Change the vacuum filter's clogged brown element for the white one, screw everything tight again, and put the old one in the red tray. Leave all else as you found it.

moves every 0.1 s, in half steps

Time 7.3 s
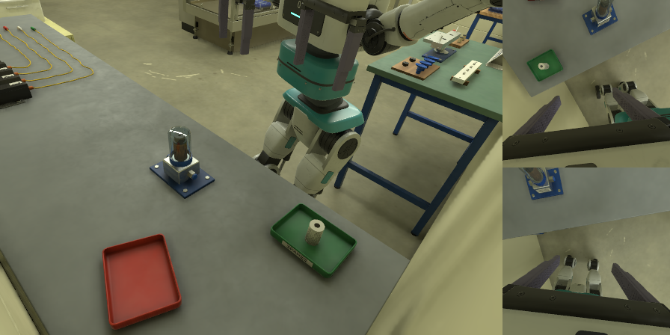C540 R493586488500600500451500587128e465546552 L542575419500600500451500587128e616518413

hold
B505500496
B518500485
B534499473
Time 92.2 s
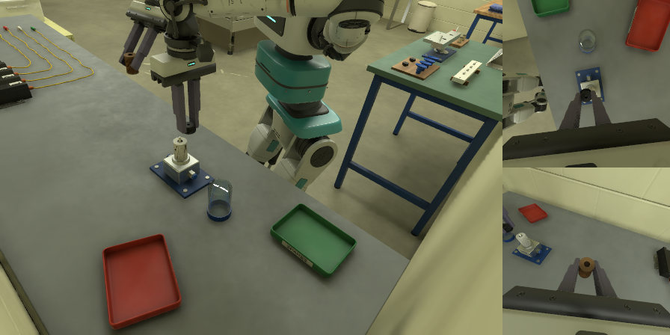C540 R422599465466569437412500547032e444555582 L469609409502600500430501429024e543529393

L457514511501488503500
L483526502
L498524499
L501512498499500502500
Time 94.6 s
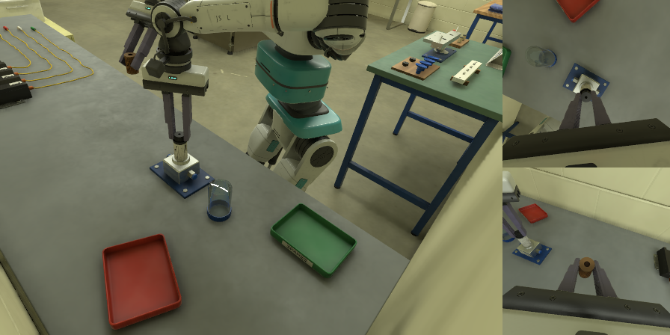C540 R422599465466569436412500547032e444555582 L466616409500600500402500520024e538535392

L500504496500618500500e501504498
L500504496500620500500
L500504496499620502500e503500499
L500504496499618502500
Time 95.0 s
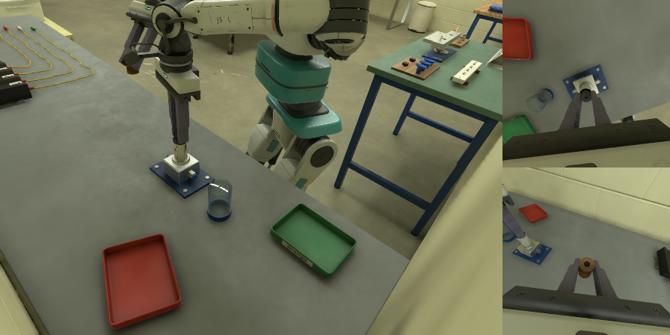C540 R422599465466569436412500547032e444555582 L466616409500600500455500589024e538535392

L500504496500618500500
L498504495500620500500e499496502
L498504495499620502500
L497504496499618502500
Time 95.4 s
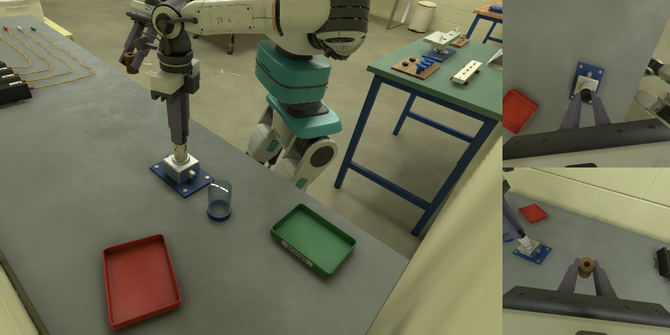C540 R422599465466569436412500547032e444555582 L466616408500600500542500591024e539536392

L497504496499618502500e496496503
L497504498499618502500
L497504498497618501500
L498504499499620502500e497500501
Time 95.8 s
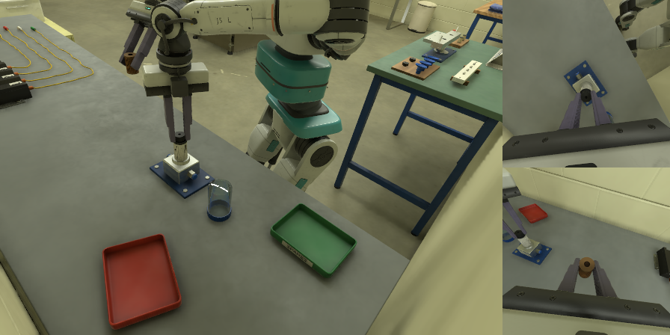C540 R422599465466569436412500547032e444555582 L466617408500600500597500524024e538536392

L497504501500620500500
L497504501500618500500
L497504501500618500500e499500502
L497504501500620500500
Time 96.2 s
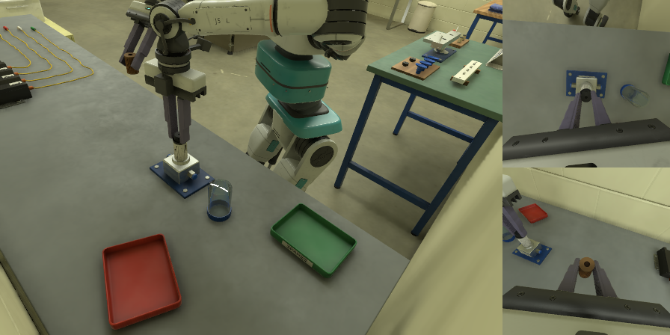C540 R422599465466569437412500547032e444555582 L466617408500600500580500439024e537536392

L497504501500620500500
L500504500502610501516
L500504500502570501500
L500502500500526500500
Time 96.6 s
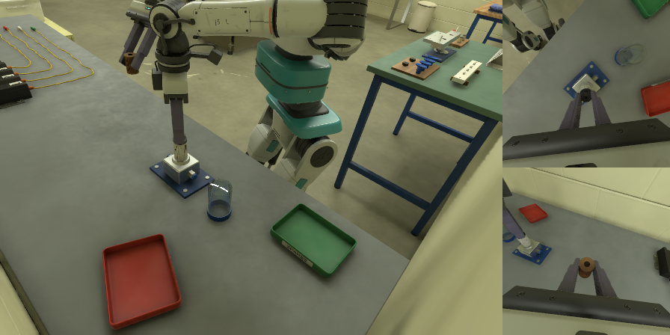C540 R422599465466569436412500547032e444555582 L465617409500600501520501402024e538538391

hold
hold
hold
L500500500500452500500
